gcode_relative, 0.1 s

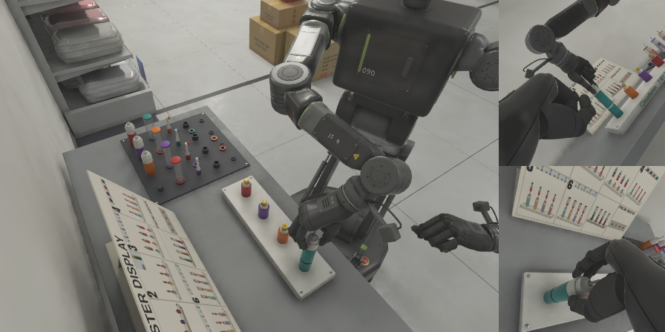R 539 65 138, -1 0 -100, 62 -79 -1, 24, tips 15 26 124, 24 63 126, 7 65 125, -10 43 56, -22 42 51. L 387 250 117, 55 -57 -61, -25 58 -77, 0, tips 35 -65 102, 21 -42 64, 6 -40 64, -10 -38 59, -22 -37 55. Base. Camera 916 159 741, -57 -40 -72, -59 80 2

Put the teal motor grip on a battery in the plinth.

T1 G91 G1 X0.0 Y0.0 Z0.0 A0.0 B0.0 C0.0 S25.9
T1 M100 (thumb) 0.0 -1.0 0.0
T1 M100 (index) -0.3 1.0 -0.1
